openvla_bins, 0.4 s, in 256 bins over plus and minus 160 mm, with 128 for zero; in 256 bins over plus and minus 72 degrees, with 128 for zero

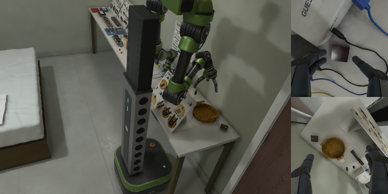R 417 -63 1570, -8 78 62, -95 -25 18, 126, tips 0 -75 146, 12 74 147, -12 74 147. L 191 -183 2127, -4 75 66, -60 51 -62, 64, tips 0 41 145, 12 -40 147, -12 -40 147. Base. Camera 1208, 8 -78 -62

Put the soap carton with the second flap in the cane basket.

128 128 128 128 128 128 255 128 128 128 128 128 128 128 128 128 127 142 139 128 128 128 129 128 128 128 128 128 128 128 128 128 128 128 128
